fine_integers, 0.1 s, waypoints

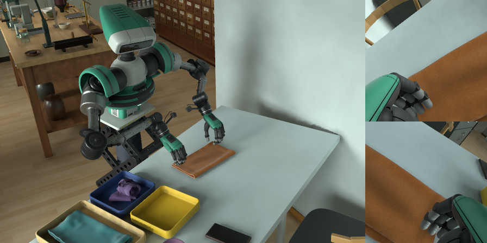R 375 -65 39, 1 12 -99, 99 -14 0, 35, tips 15 22 124, 21 72 125, 4 72 125, -12 73 121, -27 74 110. L 420 151 40, -1 -12 -99, -99 13 0, 33, tips 15 -23 124, 21 -71 125, 4 -71 125, -12 -72 122, -28 -74 109. Base. Camera 1377 -1274 1075, -55 69 -47, 80 60 -6
37535,-6532,3943,-23062,-20101,-1312,3491,1470,2215,12441,2102,7199,12509,407,7213,12529,-1248,7270,12128,-2720,7437,10962,42023,15114,4030,20067,-22922,1269,3311,1484,-2281,12448,2104,-7086,12541,399,-7097,12532,-1236,-7162,12165,-2764,-7370,10948,0,0,0

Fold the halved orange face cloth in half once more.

36835,-6431,4443,-23037,-20190,-1459,4365,1470,1515,12441,2102,7899,12509,407,7913,12529,-1248,7870,12128,-2720,8137,10962,41323,15215,4530,20046,-22894,1152,4212,1484,-1581,12448,2104,-7786,12541,399,-7797,12532,-1236,-7862,12165,-2764,-8070,10948,18,5,-1
